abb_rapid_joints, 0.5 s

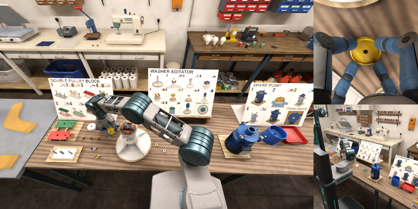R joints -9 -58 63 56 0 61 -35, 425 503 26, 0 0 -100, -21 98 0, 47, tips 0 -33 157, 33 0 157, 0 33 158, -33 0 158. Torso joints 594. Base. Head 3 49. Camera 18 167 764, 66 3 -75, 5 -100 0
MoveAbsJ [-9.1,-58.1,62.8,56.0,0.3,61.4,-34.9], vmax, fine, tool0;
g_MoveTo 47.2;
Set_thumb [0.0,-32.9,157.4];
Set_index [33.3,0.0,157.5];
Set_middle [0.0,33.3,157.6];
Set_ring [-33.4,0.0,157.5];
Set_torso [594.4];
Set_base [0.0,0.0,0.0];
Set_head [3.0,48.6];

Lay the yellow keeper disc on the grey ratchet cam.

MoveAbsJ [-9.2,-58.0,63.2,56.0,0.2,60.8,-34.9], vmax, fine, tool0;
g_MoveTo 21.8;
Set_thumb [0.0,-28.5,156.8];
Set_index [23.7,0.0,157.6];
Set_middle [0.0,22.6,157.8];
Set_ring [-23.7,0.0,157.6];
Set_head [3.1,48.6];
